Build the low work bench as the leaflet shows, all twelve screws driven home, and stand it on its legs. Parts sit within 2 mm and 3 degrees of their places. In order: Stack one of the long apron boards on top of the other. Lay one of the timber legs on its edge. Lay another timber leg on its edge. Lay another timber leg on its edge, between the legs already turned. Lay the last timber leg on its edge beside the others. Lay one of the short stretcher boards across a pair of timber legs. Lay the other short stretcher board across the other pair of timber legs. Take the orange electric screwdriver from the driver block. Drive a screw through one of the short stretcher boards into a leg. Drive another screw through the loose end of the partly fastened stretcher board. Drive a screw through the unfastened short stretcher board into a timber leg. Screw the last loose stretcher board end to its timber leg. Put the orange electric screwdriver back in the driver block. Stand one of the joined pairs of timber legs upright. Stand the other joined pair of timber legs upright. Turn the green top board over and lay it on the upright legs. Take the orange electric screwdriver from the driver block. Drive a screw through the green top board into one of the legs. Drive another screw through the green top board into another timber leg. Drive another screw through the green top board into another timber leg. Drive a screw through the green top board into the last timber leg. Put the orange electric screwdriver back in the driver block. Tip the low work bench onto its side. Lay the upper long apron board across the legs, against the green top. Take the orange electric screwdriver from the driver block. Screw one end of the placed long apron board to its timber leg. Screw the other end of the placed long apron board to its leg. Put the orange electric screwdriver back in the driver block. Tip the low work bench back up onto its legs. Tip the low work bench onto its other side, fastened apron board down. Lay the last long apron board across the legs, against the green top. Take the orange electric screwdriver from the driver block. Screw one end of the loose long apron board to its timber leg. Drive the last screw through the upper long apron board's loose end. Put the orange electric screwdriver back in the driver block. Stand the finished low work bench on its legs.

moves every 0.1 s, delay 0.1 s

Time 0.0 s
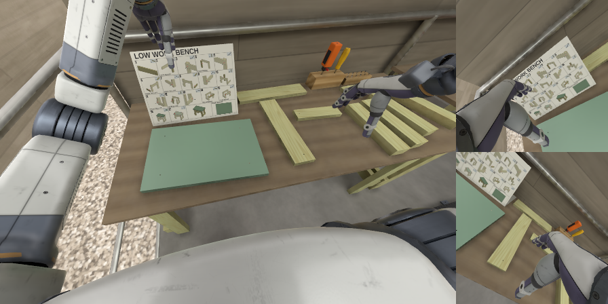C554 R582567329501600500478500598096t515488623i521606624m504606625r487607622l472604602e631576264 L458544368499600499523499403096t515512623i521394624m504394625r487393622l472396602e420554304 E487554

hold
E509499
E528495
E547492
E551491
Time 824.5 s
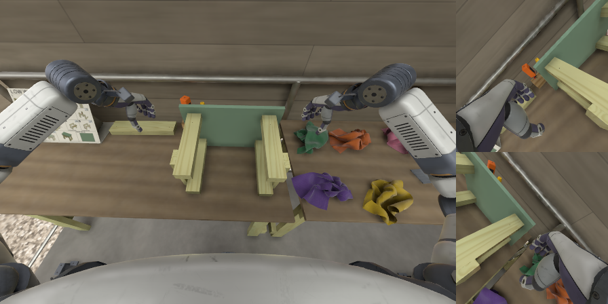C552 R573589352501600500473500596061t515509624i521585626m504585625r487586622l474583611e627576270 L424589356499600500476500403061t515491624i521415626m504415626r487414622l473415610e368567271 E500552

hold
Rl499501499 Ll499494498 B500502501
Rl499501499 B500507504
Rl500500499 B500514507
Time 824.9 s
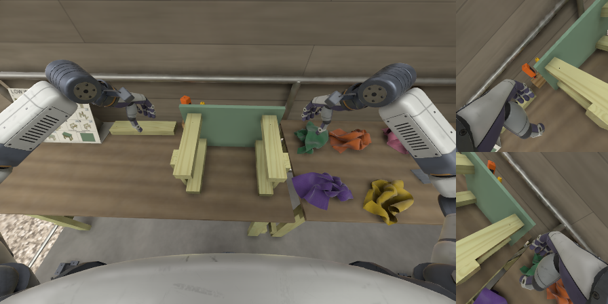C552 R573589352501600500473500596061t515509624i521585626m504585625r487586622l473585610e627576270 L424589356499600500476499403061t515491624i521415626m504415626r487414622l474418611e368567271 E500552

Rl500500499 L497501500 B501522511
R497499500l499504498 B501530516
Ll499500500 B501538520
Ll499496499 B503544523
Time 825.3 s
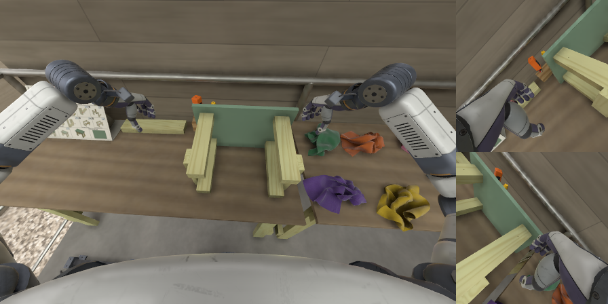C552 R573589352501600500473500596061t515509624i521585626m504585625r487586622l474582611e626576270 L424589356498600500476499403061t515491624i521415626m504415626r487414622l474416611e367567271 E500552

Ll500500499 B504550526
Rl500500499 Ll499495498 B505555528
Rl499504499 Ll500500499 B507559530
Ll498495498 B509563533
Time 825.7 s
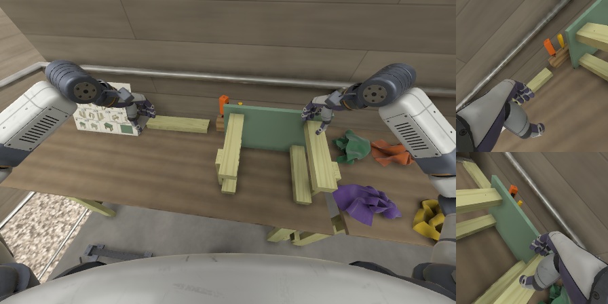C552 R573589352501600500473500596061t515509624i521585626m504585625r487586622l474582611e631576269 L424589356499600500476500403061t515491624i521415626m504415626r487414622l474417611e371567272 E500552

B511567535
Rl500501499 B513569536
Rl500501499 B515570537
Rl500500499 B517571538
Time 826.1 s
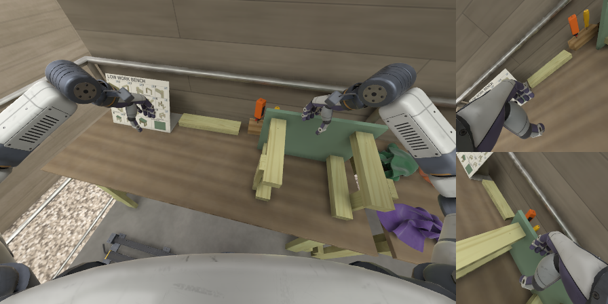C552 R573589352501600500473500596061t515509624i521585626m504585625r487586622l474584611e632576268 L424589356499600500476500403061t515491624i521415626m504415626r487414622l473416611e372567272 E500552

Rl499500500 Ll500500499 B519569537
Rl498505498 Ll499496499 B521568536
B522565535
B523560533
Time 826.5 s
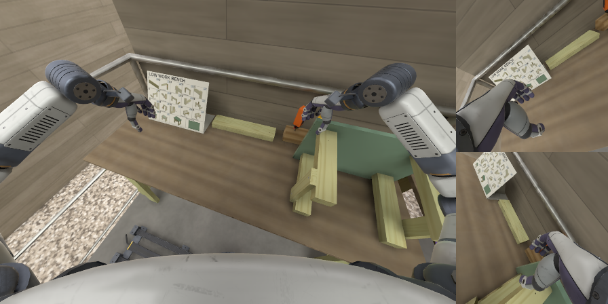C552 R573589352501600500474500596061t515509624i521585626m504585625r487586622l474583611e632576268 L424589356499600500476500403061t515491624i521415626m504415626r487414622l473416611e372567271 E500552

Ll500499499 B523557532
Rl500500499 Ll500499499 B522553530
Rl499504499 Ll500500499 B521547527
Rl500500499 Ll499496499 B520541524
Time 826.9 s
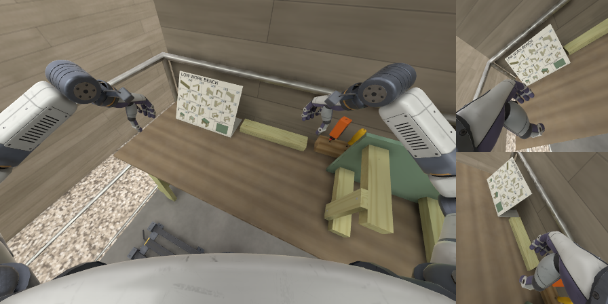C552 R573589352501600500474500596061t515509624i521585626m504585625r487586622l474582611e631576268 L424589356499600500476500403061t515491624i521415626m504415626r487414622l474417611e371567271 E500552

Rl499505498 B518535520
Rl500500499 B515528517
Rl499506498 Ll500499499 B512522513
B508515509
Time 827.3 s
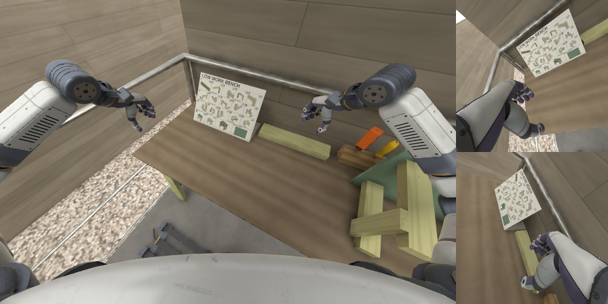C552 R573589352501600500474500596061t515509624i521585626m504585625r487586622l474582611e628576270 L424589356499600500476499403061t515491624i521415626m504415626r487414622l473414610e368567270 E500552

Rl498506498 B504508505
Rl499500500 Ll500500499
Rl499504499 Ll498495498
Rl500500499
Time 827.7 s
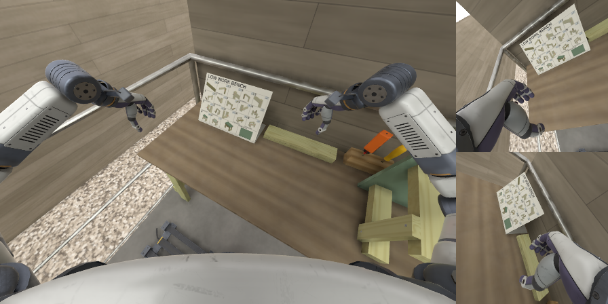C552 R573589352501600500474500596061t515509624i521585626m504585625r487586622l473583611e628576270 L424589356499600500476499403061t515491624i521415626m504415626r487414622l474418611e369567270 E500552

Rl499505498
Rl500500499
Rl499505498
Ll500500499
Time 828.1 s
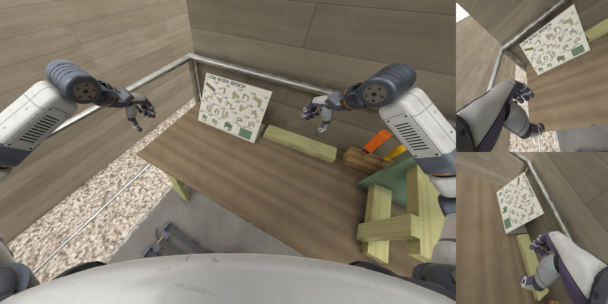C552 R573589352501600500474500596061t515509624i521585626m504585625r487586622l474582611e628576270 L424589356499600500476499403061t515491624i521415626m504415626r487414622l473416611e368567271 E500552

Ll499496499
hold
Ll499495498
Rl499500500 Ll500499499
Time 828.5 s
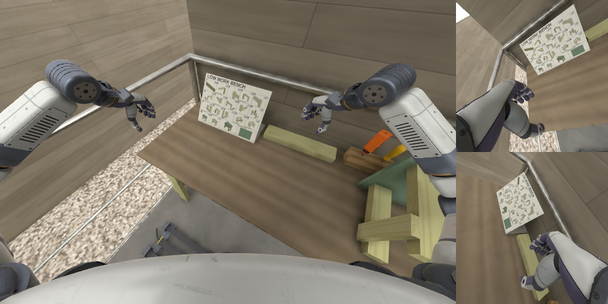C552 R573589352501600500474500596061t515509624i521585626m504585625r487586622l474584611e627576271 L424589356499600500476499403061t515491624i521415626m504415626r487414622l473415610e368567271 E500552

R501502502500501500500t500489500i500511499m500511500r500511500l499510497 L502500500500500499500t500511500i500490500m500490500r500490500l500492497
R504507505500503500500t500479499i500518499m500521500r500520500l498521492 L506499500499499497500t500521499i500483500m500479500r500482500l499480492
R507514511500505500500 L512498499497497494500l498481492
R510521519500509500500i500508499r500510499 L519497498495495489500i500490498r500490499
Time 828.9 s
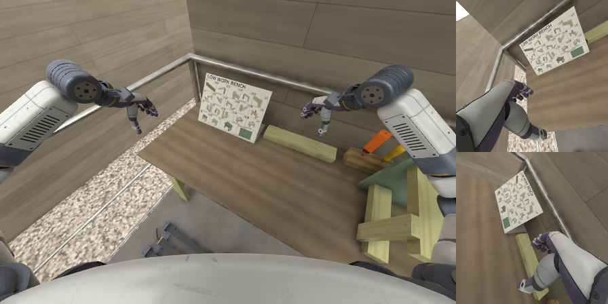C552 R574591354501600500476500597092t515493624i521600625m504601625r487601622l473597606e627577271 L426589356502600499477499403092t515507624i521400626m504399626r487400622l473403606e368567271 E500552

R513529528500512500500i500504499 L526496498493493485500l499495497
R515536535500515500500 L532496497491492482500
R516540538500517500500l500502499 L536496497490491481500
R517542538501518500500 L538495497490490480500
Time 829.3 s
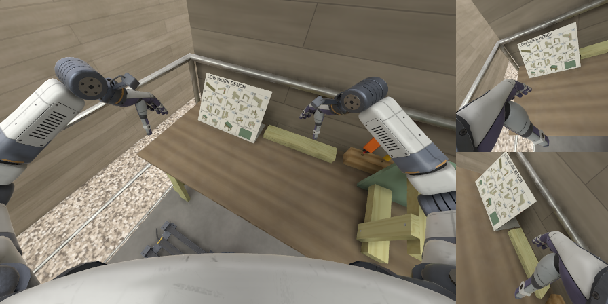C552 R579601364501600500490500600096t515488623i521606624m504606625r487607622l472603603e624581274 L436587354520598491484494401096t515512623i521394624m504394626r487394621l473399604e371570275 E500552

R517542537501517500500 L539495498491490479500
R518542538501517499500 L539496497491491479500
R518541538501517499500 L539497496491491480500
R517542537501518499500 L538498496491491479500
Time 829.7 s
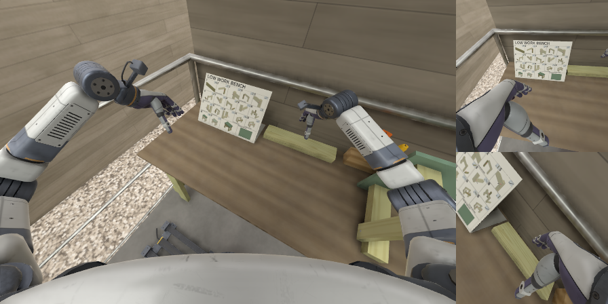C552 R587620381500600500517500598096t515488623i521606624m504606625r487607621l472604602e615588280 L454585353551584483495483402096t515512623i521394624m504394626r487394621l473398604e375575280 E500552

R516543536501517500500 L537498496491490479500
R515543537501516500500 L537498495490491479500
R514542533501515499500 L536497495490491479500
R512539526501512499500 L537497496491491479500e512517502
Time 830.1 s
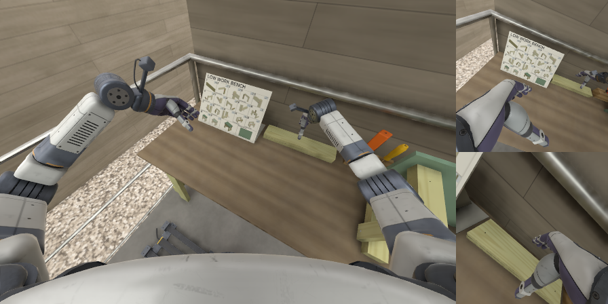C552 R593637396500600499539501592096t515488623i521606624m504606625r487607621l472604602e603592290 L471583351575563481501470405096t515512623i521394624m504394626r487394621l473398604e380581282 E500552

R509532518501508499500 L535498497491491481500
R504523511 L533498496492492483500
R501514505 L528498496494493486500
R500506502 L520499498496495490500
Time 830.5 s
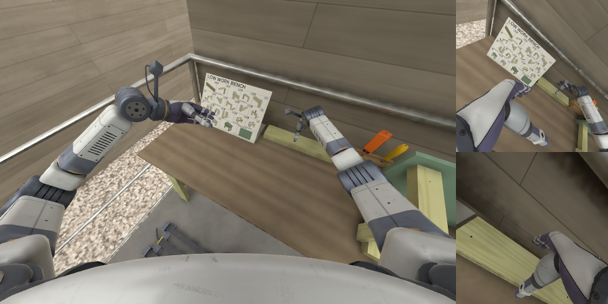C552 R596649402500600499548500588096t515488623i521606624m504606625r487607621l472604602e592593297 L483582350590542484503459409096t515512623i521394624m504394626r487394621l473398604e385589282 E500552

L511499499497497494500
R500500500500501500500 L504500500
L501500500
hold
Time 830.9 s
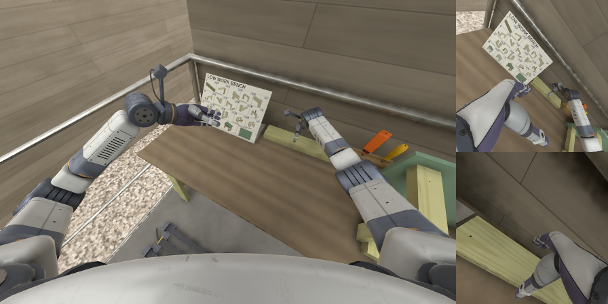C552 R596651403501600500549500587096t515488623i521606624m504606625r487607621l472604602e591593298 L489581349594532487503455411096t515512623i521394624m504394626r487394621l473398604e388593283 E500552

hold
R500503500
R501507500
R501514499
R501519499500501500500
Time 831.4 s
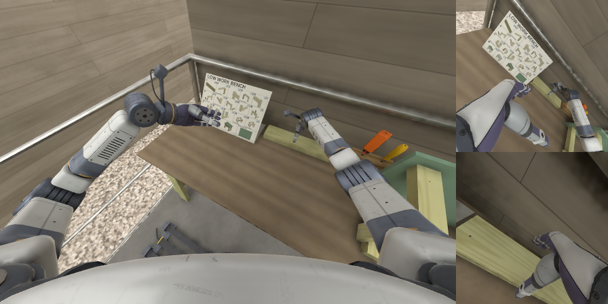C552 R596652403501600500549500587096t515488623i521606624m504606625r487607621l472604602e591593298 L489581349594532487503455411096t515512623i521394624m504394626r487394621l473398604e389593283 E500552

R501522500
R501521502500501500500
R501516502
R501511501
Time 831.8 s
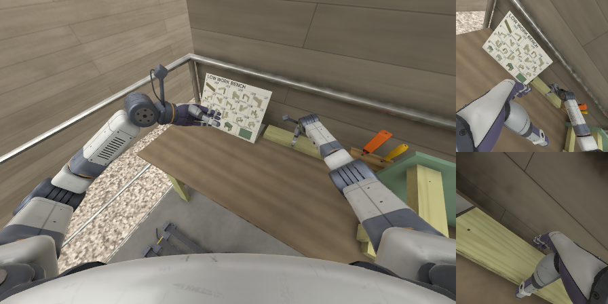C552 R596660403500600500550500587096t515488623i521606624m504606625r487607621l472604602e587594300 L489581349594532487503455411096t515512623i521394624m504394626r487394621l473398604e388593283 E500552

R500506500
hold
hold
hold
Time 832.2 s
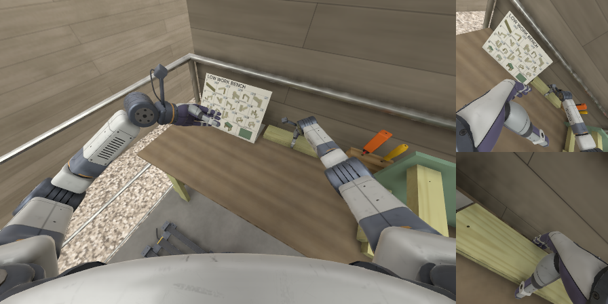C552 R597663403501600500550500587096t515488623i521606624m504606625r487607621l472604602e585594301 L489581349594532487503455411096t515512623i521394624m504394626r487394621l473398604e389593283 E500552

hold
R501500500
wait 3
Rt500505501i500495501m500494500r500495500l500497502
hold
Rt500508501i500492501m500494500r500495500l500496502
Rt500507500i500494500m500494500r500495500l500496502
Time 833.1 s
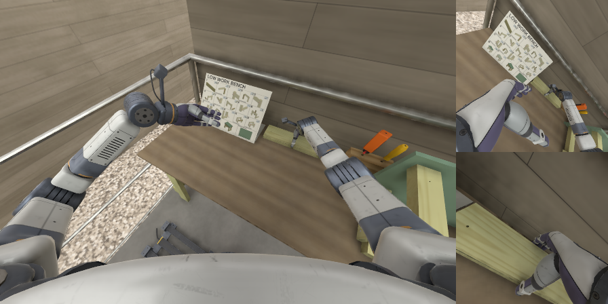C552 R597663403501600500550500587093t515493624i521601625m504601625r487602622l472602604e585594301 L489581349594532487503455411096t515512623i521394624m504394626r487394621l473398604e389593283 E500552

Rt500506500i500495500m500494500r500495500
Rt499500500i500501500m500499500r500495500l500499500
Rt500521502i499489502m500495501r500494500l500495502
Rt502543497i499477501m500489500r500495501
Rt504559489i499469499m500483499r500492501l500496502
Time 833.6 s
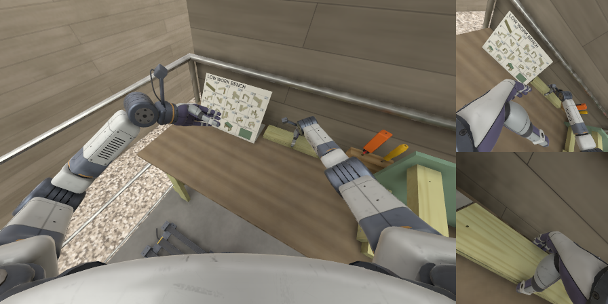C552 R597663403501600500550500587085t515497624i521597625m504597625r487597621l472597606e585594300 L489581349594532487503455411096t515512623i521394624m504394626r487394621l473398604e389593283 E500552

Rt504558489
Ri499468499m500482499
R500499500500501500500r501491501
R500496501
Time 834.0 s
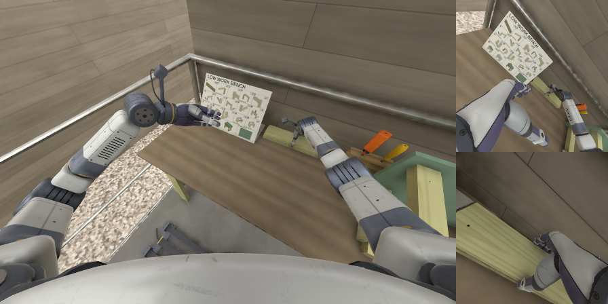C552 R597663403501600500549500587082t516500625i521597625m504597625r487597621l472593608e585594301 L489581349594532487503455411096t515512623i521394624m504394626r487394621l473398604e389593283 E500552

R500491501
R499479500
R499469499
R499457499t500556488i500467499m501482499e521493494
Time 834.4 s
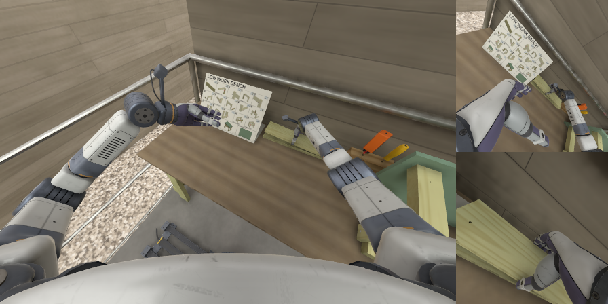C552 R596658403501600500550500586082t518500625i520597625m503597625r487597622l472593608e586594299 L489581349594532487503455411096t515512623i521394624m504394626r487394621l473398604e388593283 E500552

R499450498500500501500
R495450495500500504500
R490454490501500509500
R484461485501500515500
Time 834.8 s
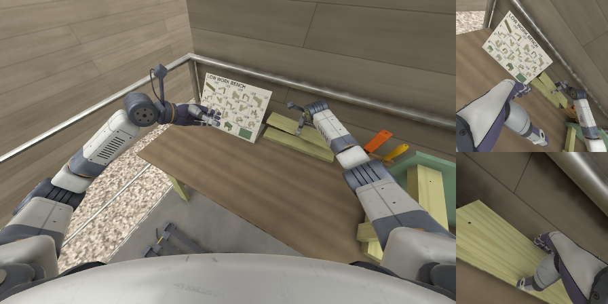C552 R596641402498600500550501586082t517500625i520597625m504597625r487597622l472593608e595591297 L489581349594532487503455411096t515512623i521394624m504394626r487394621l473398604e388593283 E500552

R480467481501500519500
R475471478501500523500t499556489r501492501
R473473476502501526500
R472474474502501527500e515510477
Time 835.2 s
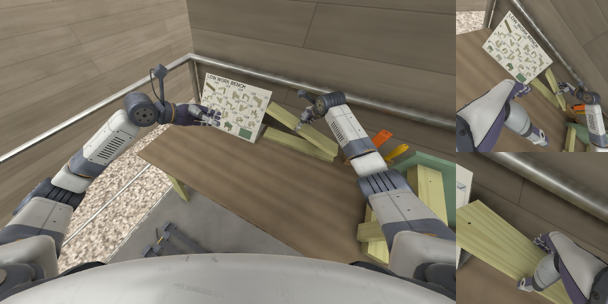C552 R585626394470595503549513586082t515500625i521597625m504597625r487597622l472593608e602592290 L489581349594532487503455411096t515512623i521394624m504394626r487394621l473398604e388593283 E500552

R473473473502501527500e514510477
R474472473502500527500
R475473474502500527500
R474474475502500527500
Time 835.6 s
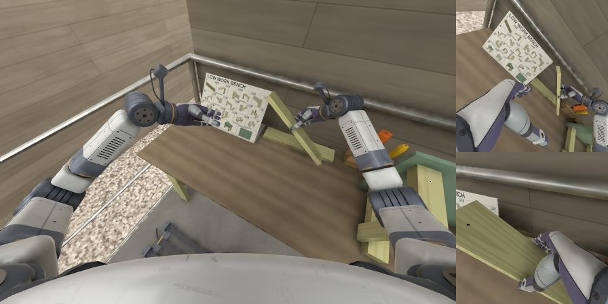C552 R574615383438578506542527587082t513500625i521597625m504598625r488598622l472593608e607597281 L489581349594532487503455411096t515512623i521394624m504394626r487394621l473398604e388593283 E500552

R472474476501501527500t504556489r500492501
R471474477502501527500
R470475477502501527500
R470475475502500527500
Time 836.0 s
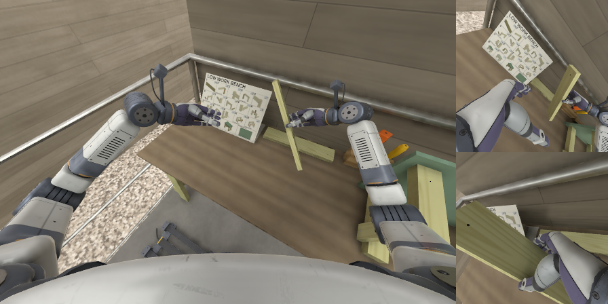C552 R562603374414550509531538587082t513500625i521597625m504598625r487598622l472593608e608604272 L489581349594532487503455411096t515512623i521394624m504394626r487394621l473398604e388593283 E500552

R469474474502500527500 L501500499
R469475474502500526500t506556489 L505501499
R469477474502500526500 L510503498
R468477474502500527500 L519506497
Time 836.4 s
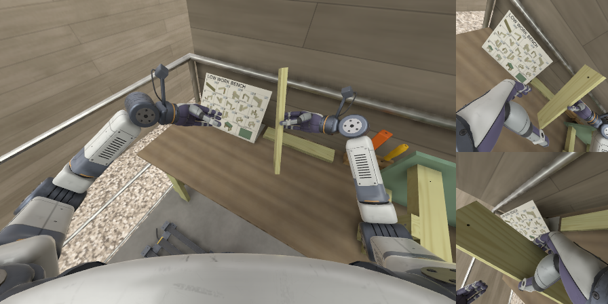C552 R549592363402516511517544588082t513500625i521597625m504598625r487598622l472593608e602613264 L491581349594532487503455411096t515512623i521394624m504394626r487394621l473398604e389593283 E500552

R469477475502501526500 L527509496
R472480479502501523500 L532510496
R476484483502500520500 L531509496
R482488488501500515500 L524507496
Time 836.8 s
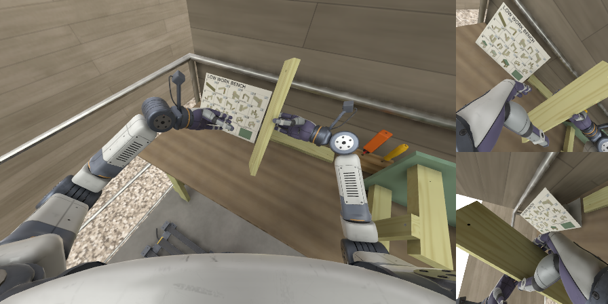C552 R538582354402482512502545589082t514500625i521597625m504598625r487598622l472593608e591623255 L501585348594532487503455411096t515512623i521394624m504394626r487394621l473398604e395596287 E500552

R489491492500500510500 L516505497
R494495496500500505500 L508502498
hold
hold
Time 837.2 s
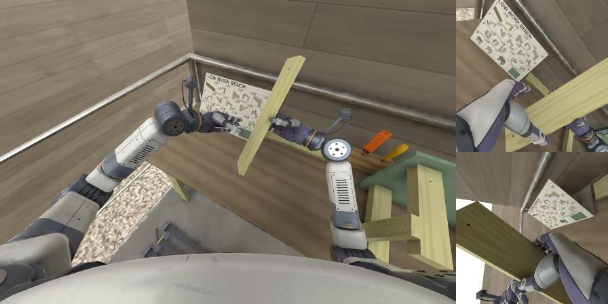C552 R534579351405470512497544590082t514500625i521597625m504598625r487598622l472593608e584627251 L507586347594532487503455411096t515512623i521394624m504394626r487394621l473398604e401599289 E500552

R500500500
Rt506556489i500467499
B501501497
B503505489
B506511477
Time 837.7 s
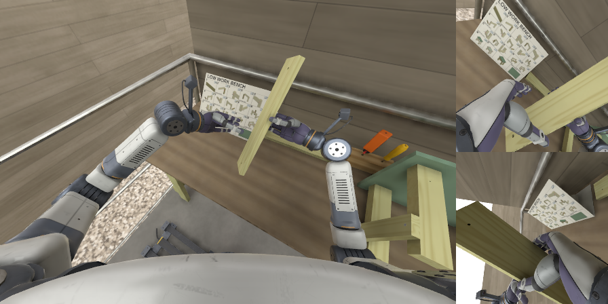C552 R534579351405470512497544590082t515500625i521597625m504597625r487598622l472593608e584627251 L507586347594532487503455411096t515512623i521394624m504394626r487394621l473398604e401599289 E500552

B509516464
B512522452
B514527443
B515532434
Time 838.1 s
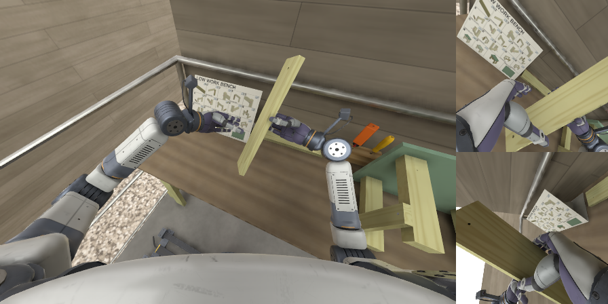C552 R534579351405470512497544590082t515500625i521597625m504597625r487598622l472593608e584627251 L507586347594532487503455411096t515512623i521394624m504394626r487394621l473398604e401599289 E500552

B514536428
B513539425
B512541423
B509541423
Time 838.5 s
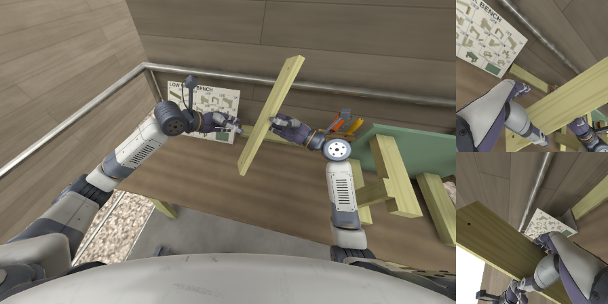C552 R534579351405470512497544590082t515500625i521597625m504597625r487598622l472593608e584627251 L507586347594532487503455411096t515512623i521394624m504394626r487394621l473398604e401599289 E500552

B506540424
B504537429
B502534436
B500529445
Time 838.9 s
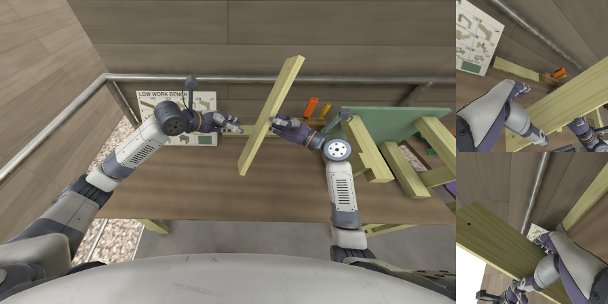C552 R534579351405470512497544590082t515500625i521597625m504597625r487598622l472593608e585627251 L507586347594532487503455411096t515512623i521394624m504394626r487394621l473398604e401599289 E500552

B499524455
B498518465
B498511477
hold
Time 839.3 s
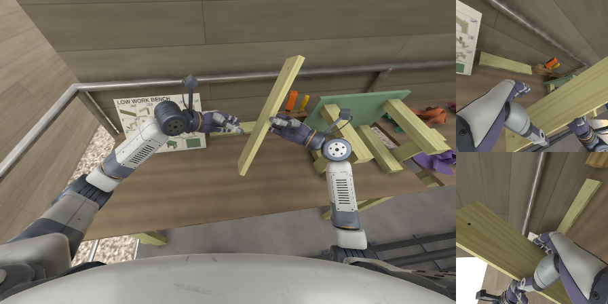C552 R534579351405470512497544590082t515500625i521597625m504597625r487598622l472593608e585627251 L507586347594532487503455411096t515512623i521394624m504394626r487394621l473398604e401599289 E500552

hold
hold
hold
hold
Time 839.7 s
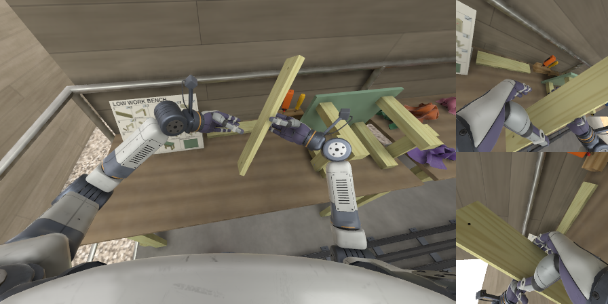C552 R534579351405470512497544590082t515500625i521597625m504597625r487598622l472593608e584627251 L507586347594532487503455411096t515512623i521394624m504394626r487394621l473398604e401599289 E500552

L504500499
L510502500500500501500
L517504501500501502500
L521506501500501502500
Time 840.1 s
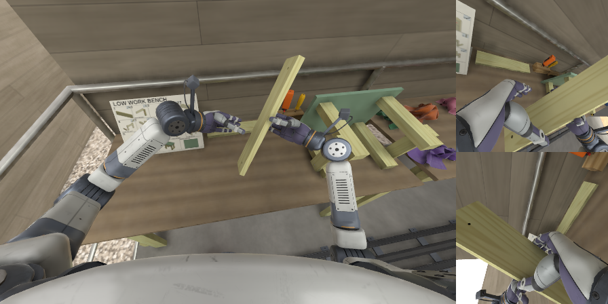C552 R534579351405470512497544590082t515500625i521597625m504597625r487598622l472593608e584627251 L509587347594532487504455411096t515512623i521394624m504394626r487394621l473398604e403599290 E500552

L522507499500500502500
L522508497
L520507496
L519507496
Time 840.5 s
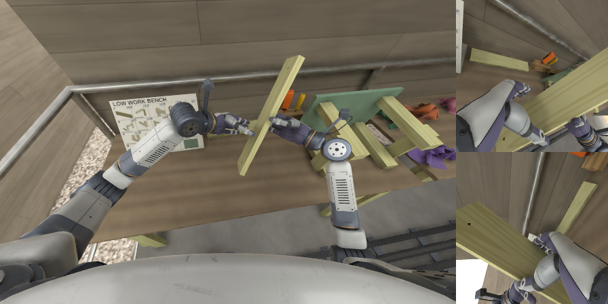C552 R534579351405470512497544590082t515500625i521597625m504597625r487598622l472593608e584627251 L517589347593535487504455411096t515512623i521394624m504394626r487394621l473398604e409601293 E500552

L514506497
L509504498
L504502499
hold
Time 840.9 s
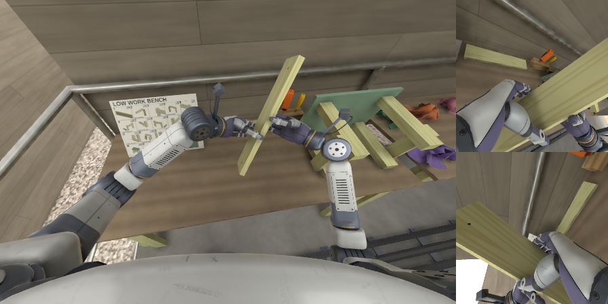C552 R534579351405470512497544590082t515500625i521597625m504597625r487598622l472593608e584627251 L523592346593535487504455411096t515512623i521394624m504394626r487394621l473398604e414603293 E500552

Rt504556489r499493500
hold
hold
Rr500492501 Lt500484501i500512501m500512499r500513500l500511505
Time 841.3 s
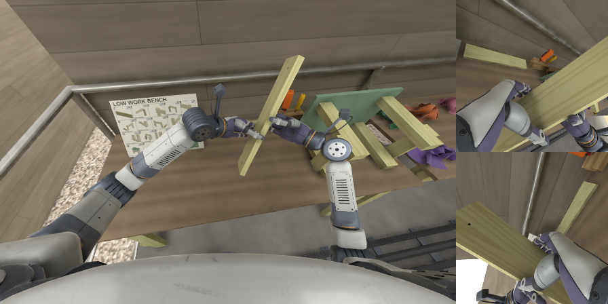C552 R534579351405470512497544590082t515500625i521597625m504597625r487598622l472593608e584627251 L524592345593535487504455411096t515512623i521394624m504394626r487394621l473398604e415603293 E500552

hold
Lt500486500i500513500m500512500r500512500l500505502
Lt500490502i500503501m500501501r501501500
Lt501469500i500514502m500507500r501505501
